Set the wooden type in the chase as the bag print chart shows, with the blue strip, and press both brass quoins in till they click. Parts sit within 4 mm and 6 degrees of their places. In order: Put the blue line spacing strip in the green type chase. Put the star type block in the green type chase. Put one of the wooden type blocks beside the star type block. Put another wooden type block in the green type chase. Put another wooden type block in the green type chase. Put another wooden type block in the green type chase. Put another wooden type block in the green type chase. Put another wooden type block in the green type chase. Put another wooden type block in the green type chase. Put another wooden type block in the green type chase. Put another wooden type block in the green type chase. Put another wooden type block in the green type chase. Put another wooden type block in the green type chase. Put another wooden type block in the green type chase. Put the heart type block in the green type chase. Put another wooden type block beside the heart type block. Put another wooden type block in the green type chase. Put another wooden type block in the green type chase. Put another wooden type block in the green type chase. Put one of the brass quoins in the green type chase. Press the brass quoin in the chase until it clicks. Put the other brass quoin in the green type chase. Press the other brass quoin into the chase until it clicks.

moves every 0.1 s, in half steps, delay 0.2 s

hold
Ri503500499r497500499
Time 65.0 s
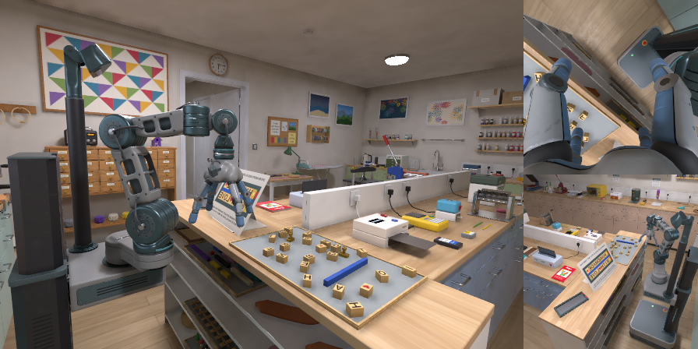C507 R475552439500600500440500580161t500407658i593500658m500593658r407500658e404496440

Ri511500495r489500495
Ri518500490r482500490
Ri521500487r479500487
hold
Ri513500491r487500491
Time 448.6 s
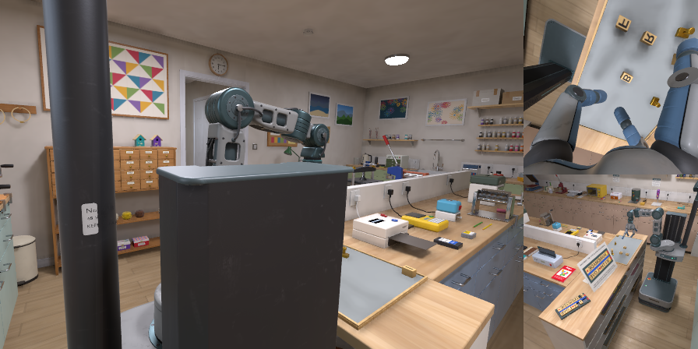C507 R542559451500600500595500530025t500478657i624500638m500522657r376500638e481481414

B465500499
B470500499
B475500500
B479500500
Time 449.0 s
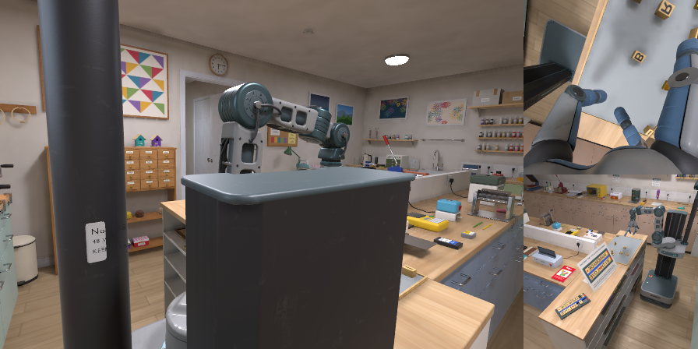C507 R552559437500600500595500530025t500478657i624500638m500522657r376500638e492481400

B484500500
B489500500
B494500500
hold
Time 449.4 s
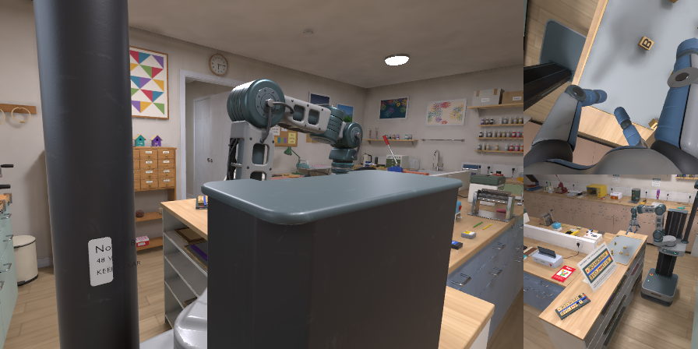C507 R557559430500600500595500530025t500478657i624500638m500522657r376500638e497481392

hold
R511504504500498500500
R528508507
R551516512500494500500
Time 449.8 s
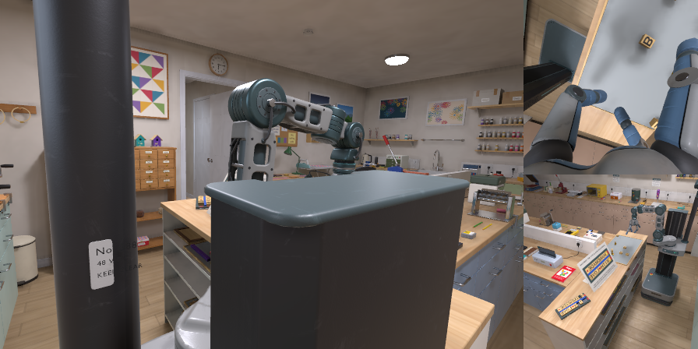C507 R558559430500600500595500530025t500478657i624500638m500522657r376500638e498481391

R573524518500490500500
R592530522500488500500
R605532526500488500500
R609534527502488500500
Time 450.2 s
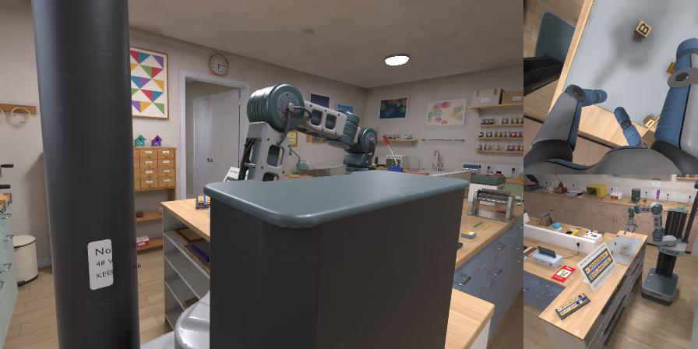C507 R570563433499600499593501535025t500478657i624500638m500522657r376500638e508482395

R607534528502488498500
R607534526502486498500
R607534528502486498500
R607534526502488498500
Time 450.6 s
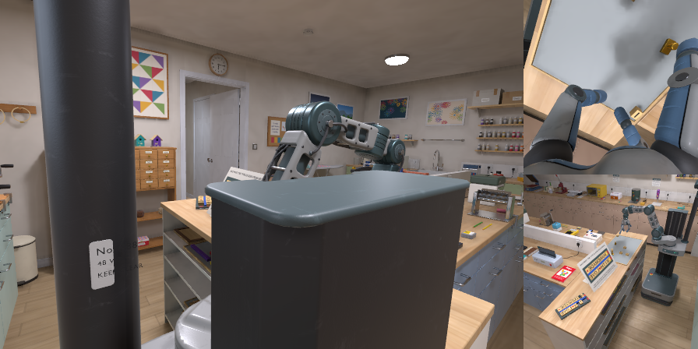C507 R593570438499600499590501544025t500478657i624500638m500522657r376500638e530489402

R601532525502488498500
R586528522502490498500
R569522517502492498500
R547514513502494498500
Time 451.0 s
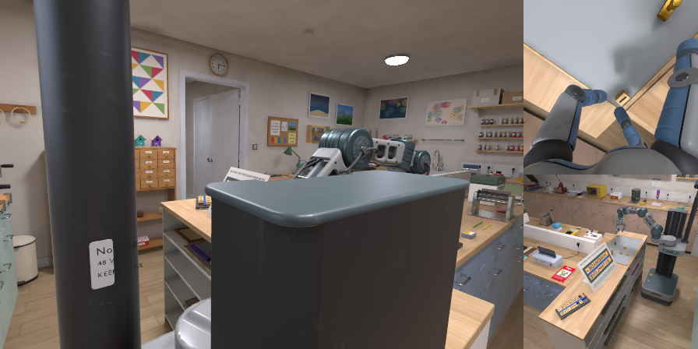C507 R614577444499600499585501552025t500478657i624500638m500522657r376500638e551502407

R528508509
R513504504502498500500
hold
hold
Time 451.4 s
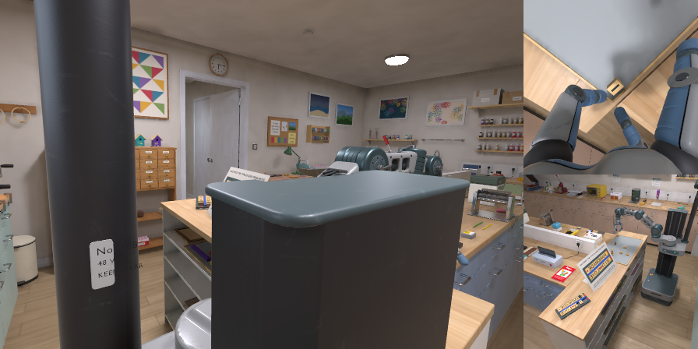C507 R623580446500600499584501555025t500478657i624500638m500522657r376500638e561512409

hold
hold
hold
hold
R497512505
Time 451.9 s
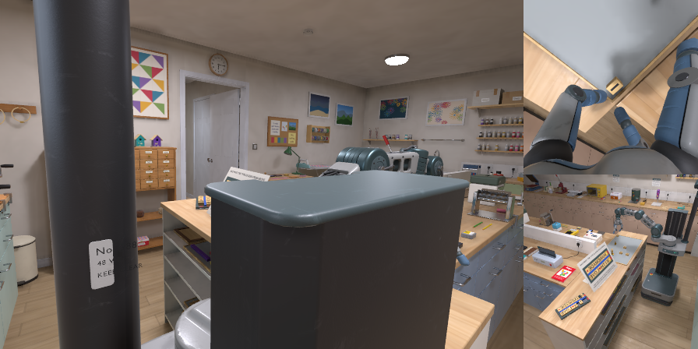C507 R623580446500600500583500555025t500478657i624500638m500522657r376500638e562513408

R494526509
R492538512
R492544512
R493544507
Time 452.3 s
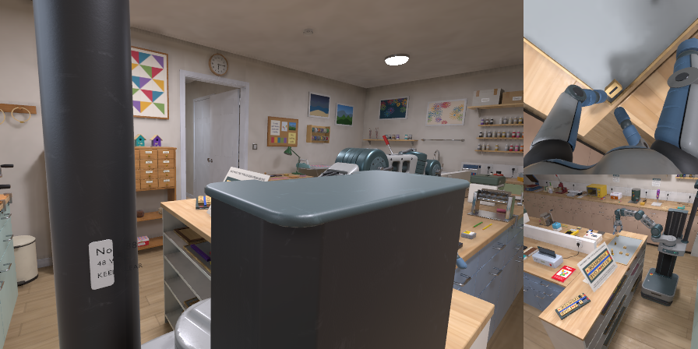C507 R622583447500600500583501555025t500478657i624500638m500522657r376500638e562513409

R497540505
R498530502
R500518500
R500510500
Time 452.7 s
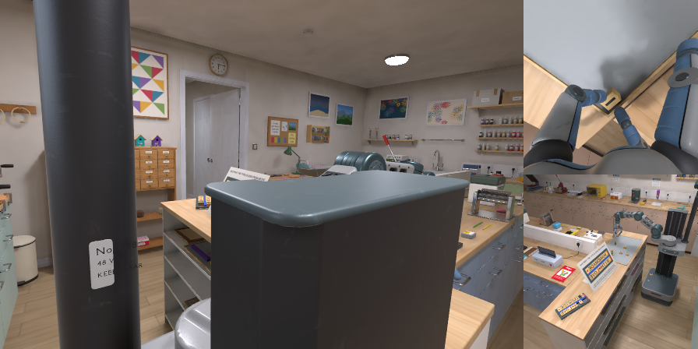C507 R621592449499600500583501555025t500478657i624500638m500522657r376500638e561515411

hold
R500502500
Rt500505500m500495500
hold
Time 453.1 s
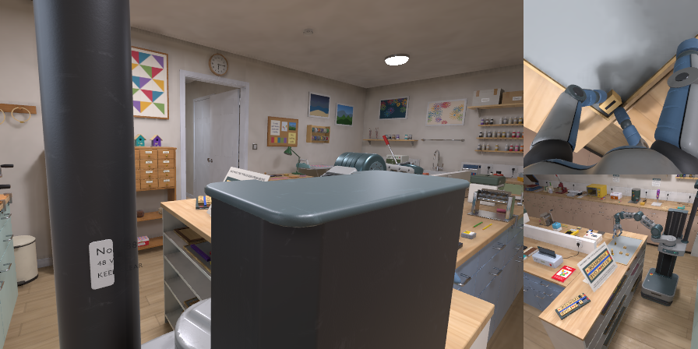C507 R621594449500600500583500555025t500478657i624500638m500522657r376500638e561516411

Rt500505500m500495500
Rt500502498i499500501m500497498r501500501
Ri497500503m500496497r504500503
Rt500502498i496500504r505500504
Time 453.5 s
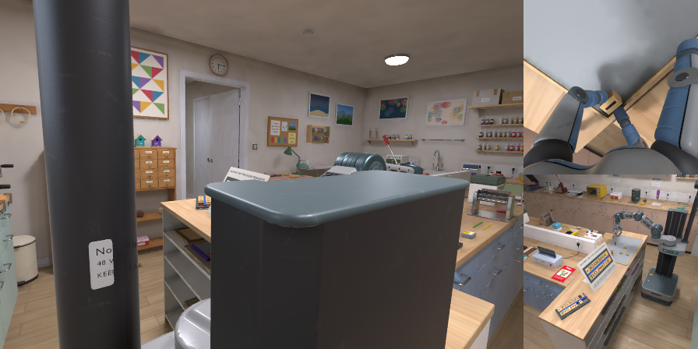C507 R621594449500600500583500555021t500481658i624500638m500520658r376500638e561516411

Ri495500505m500496498r505500504
Ri494500505m500497499
Ri498500502r502500502
Rr502500502
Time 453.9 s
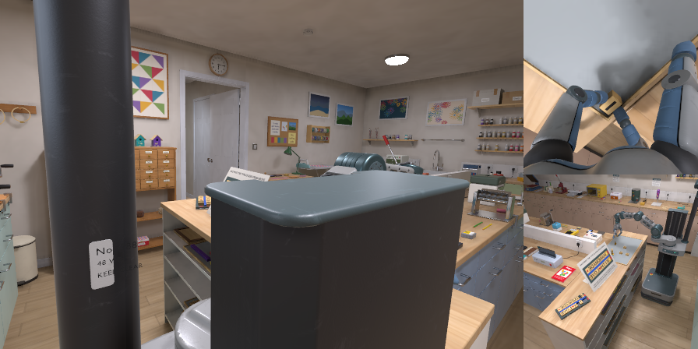C507 R621594449500600500583500555021t500480657i620500642m500520657r381500642e561516411

R498492500i499500500r503500502
R498478500i499500500r504500503
R498458500
R496438501i497500502m500496498
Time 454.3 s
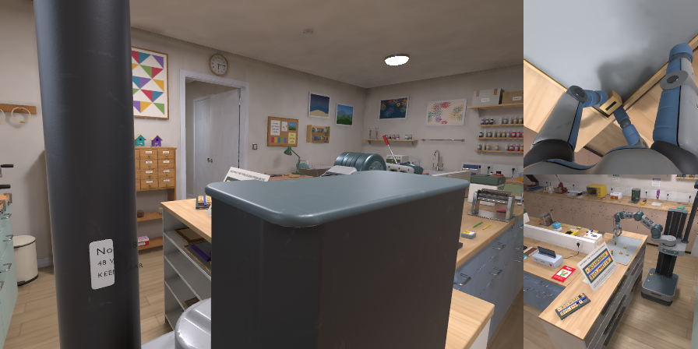C507 R621593449500600500583500555021t500480657i617500644m500520657r383500644e561516411

R485436505500498500500
R464450511500496500500
R435466521500494500500
R409472532500492500500
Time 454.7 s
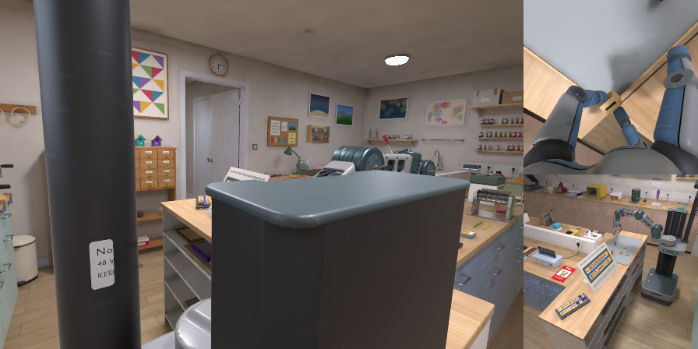C507 R619581450500600500583500556021t500480657i615500645m500520657r386500646e559512410

R391474538500490500500
R384474541500490500500
R383476539498490500500
R383478539498488500500
